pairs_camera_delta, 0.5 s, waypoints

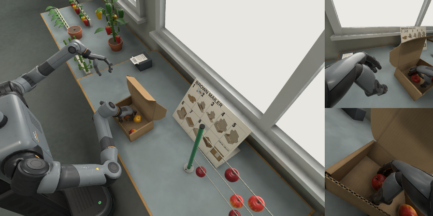R -222 62 1290, -1 60 80, 80 -47 37, 63, tips 19 8 124, 28 92 125, 6 83 125, -12 33 95. L -361 -227 1285, 28 91 30, -88 37 -30, 49, tips 17 -14 123, 27 -79 125, 6 -80 125, -16 -80 121. Base. Camera 1895, 2 -60 -80

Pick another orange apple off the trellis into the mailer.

R: position x=-1 y=-13 z=-17 grip=+5 thumb thumb_x=+0 thumb_y=-2 thumb_z=+0 index index_x=+0 index_y=-1 index_z=+0 middle middle_x=+0 middle_y=+7 middle_z=-1 ring ring_x=+0 ring_y=+0 ring_z=+1 | L: position x=+0 y=+0 z=+0 rotation rx=+0.1 ry=+0.0 rz=+0.0 grip=+1 thumb thumb_x=-1 thumb_y=-1 thumb_z=+0 index index_x=+0 index_y=-1 index_z=+0 middle middle_x=+0 middle_y=-1 middle_z=+0 ring ring_x=+0 ring_y=+0 ring_z=+0
